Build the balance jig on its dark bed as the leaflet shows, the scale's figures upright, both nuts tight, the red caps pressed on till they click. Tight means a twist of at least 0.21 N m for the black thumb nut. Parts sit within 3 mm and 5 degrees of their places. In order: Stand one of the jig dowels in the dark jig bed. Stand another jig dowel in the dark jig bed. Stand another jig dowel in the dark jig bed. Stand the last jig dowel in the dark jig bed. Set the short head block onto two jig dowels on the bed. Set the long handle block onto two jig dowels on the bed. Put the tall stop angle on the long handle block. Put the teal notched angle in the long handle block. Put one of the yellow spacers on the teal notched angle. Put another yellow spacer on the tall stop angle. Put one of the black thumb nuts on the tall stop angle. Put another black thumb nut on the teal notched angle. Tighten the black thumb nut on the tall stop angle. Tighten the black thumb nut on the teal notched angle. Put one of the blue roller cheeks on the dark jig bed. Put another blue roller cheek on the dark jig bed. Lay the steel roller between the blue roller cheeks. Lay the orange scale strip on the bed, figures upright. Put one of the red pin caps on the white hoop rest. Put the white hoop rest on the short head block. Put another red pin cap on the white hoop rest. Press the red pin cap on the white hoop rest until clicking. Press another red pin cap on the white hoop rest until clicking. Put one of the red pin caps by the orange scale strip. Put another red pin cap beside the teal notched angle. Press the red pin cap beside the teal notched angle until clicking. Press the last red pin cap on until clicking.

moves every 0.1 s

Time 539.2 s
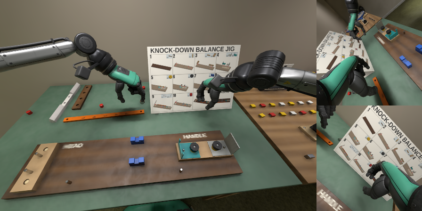C545 R546581330500600500471499596030t515524624i524570625m507569625r490540566l479539559e623537256 L474580331500600500401500490040t514492624i515416625m506456574r490460566l479461560e393530271 E495538

Lt501500501i501498501m500500502
Lt500506501i503492501m499498516
Lt500514500i505486500m498483537
Lt500518499i506486500m499451547
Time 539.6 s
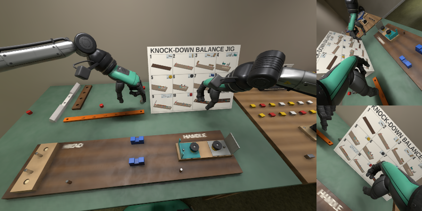C545 R546581330500600500471499596030t515524624i524570625m507569625r490540566l479539559e623537257 L474580331500600500401500490058t515500625i518405626m505450601r490460566l479461560e393530272 E495538

Lt500515498i506486498m501442534
Lm502459513
Lm502478501
hold
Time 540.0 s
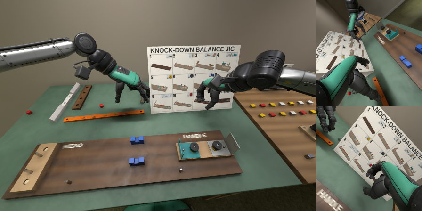C545 R546581330500600500471499596030t515524624i524570625m507569625r490540566l479539559e623537256 L474580331500600500401500490096t515512623i523395624m506399625r490460566l479461560e393530272 E495538

Lt500499500i500501500m500499500
L500500502m500501500
L500501505t500491502i500506501m500507500r500500499l500500499
L500502508t500493501m500503500r500499500
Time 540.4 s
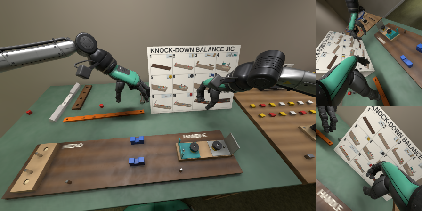C545 R546581330500600500471499596030t515524624i524570625m507569625r490540566l479539559e623537256 L474580333500600500401500490093t515507624i523398625m506399625r490460565l479461560e393530272 E495538

L500502511t500491501i500508501m500506500
L499503513t500489500i500511500m500509500r500500501
L499504514t500497500i500503500m500501500
L500503514t500493501i500503500m500504500r500500499
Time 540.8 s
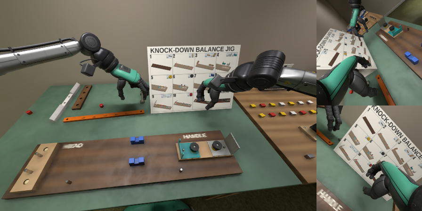C545 R546581330500600500471499596030t515524624i524570625m507569625r490540566l479539559e623537256 L474581338500600499401500490075t515498625i523408626m506406625r490460566l479461559e396531275 E495538

L500503514t500498500i501502500m500503500r499500500
L500504515t500492500i500509500m500510500r499500500
L500506518t500492499i500511500m500512500r500500501
L501507521t500491500i500511500m500512500e515502511
